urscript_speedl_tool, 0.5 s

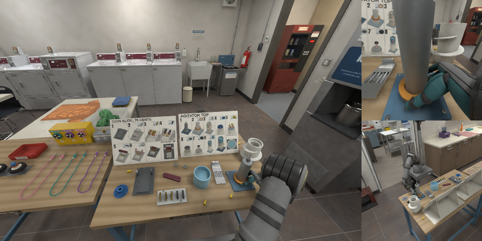R 352 692 434, -64 73 24, 34 -1 94, 50, tips 13 -3 105, 13 81 106, 6 38 52. Base. Camera 719, 0 56 83, 100 0 0

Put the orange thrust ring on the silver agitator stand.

speedl(in_tool([-0.001, 0.001, 0.001, 0.00, 0.00, 0.00]), a=5)
rq_move(83)
set_thumb([-0.004, -0.037, -0.002])
set_index([0.000, 0.037, -0.003])
set_middle([0.000, 0.000, 0.000])
set_base([0.000, 0.000, 0.000])
